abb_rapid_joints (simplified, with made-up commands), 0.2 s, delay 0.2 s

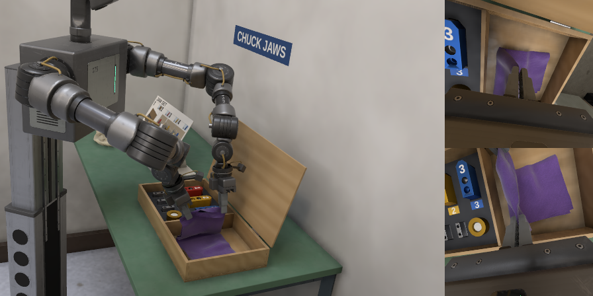R joints 81 17 -114 113 -46 -37 -43, 460 -34 131, 32 32 -89, 62 -78 -6, 3. L joints 88 7 -117 84 -54 -7 25, 561 52 133, 16 -12 -98, 60 -78 19, 4. Torso joints 923. Base. Camera 785 -1319 880, -17 92 -35, 97 22 12
T_ROB_R: MoveAbsJ [80.7,17.0,-114.1,113.0,-46.5,-37.3,-43.3], v10, fine, tool0;
T_ROB_R: g_MoveTo 3.1;
T_ROB_L: MoveAbsJ [87.8,7.3,-117.1,84.0,-54.0,-6.8,24.7], v10, fine, tool0;
T_ROB_L: g_MoveTo 4.1;
Set_torso [923.3];
Set_base [0.0,0.0,0.0];

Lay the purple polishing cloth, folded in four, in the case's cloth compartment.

T_ROB_R: MoveAbsJ [79.6,19.9,-115.1,109.4,-43.1,-36.2,-50.6], v100, fine, tool0;
T_ROB_R: g_MoveTo 0.0;
T_ROB_L: MoveAbsJ [85.5,3.3,-117.8,76.3,-51.9,-7.4,22.3], v200, fine, tool0;
T_ROB_L: g_MoveTo 5.5;
